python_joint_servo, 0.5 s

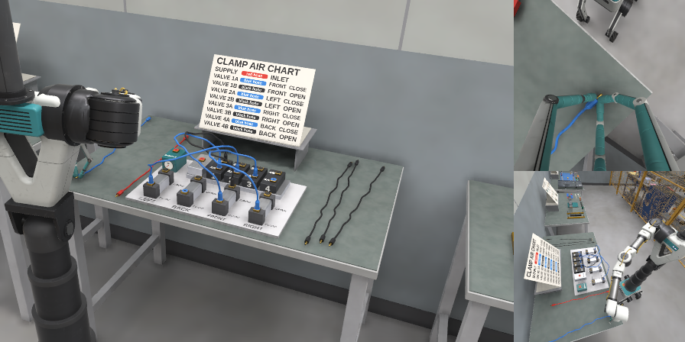R joints 70 -16 -88 34 -108 79 141, 554 226 851, 0 0 -100, -1 100 0, 1, tips 0 -13 197, 2 2 194, -4 4 196. Torso joints 457. Base. Camera -934 -678 1803, 86 14 -48, 18 -98 5
arm.servo_j([1.225, -0.273, -1.529, 0.602, -1.883, 1.371, 2.463])
arm.gripper.move(0.001)
arm.move_thumb(0.000, -0.013, 0.197)
arm.move_index(0.002, 0.002, 0.194)
arm.move_middle(-0.004, 0.004, 0.196)
torso.move(0.457)
base.move(0.000, 0.000, 0.000)

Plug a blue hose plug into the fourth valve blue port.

arm.servo_j([1.228, -0.188, -1.543, 0.777, -1.883, 1.393, 2.524])
arm.gripper.move(0.003)
arm.move_thumb(0.000, 0.006, 0.189)
arm.move_index(0.004, -0.005, 0.194)
arm.move_middle(-0.003, -0.011, 0.192)
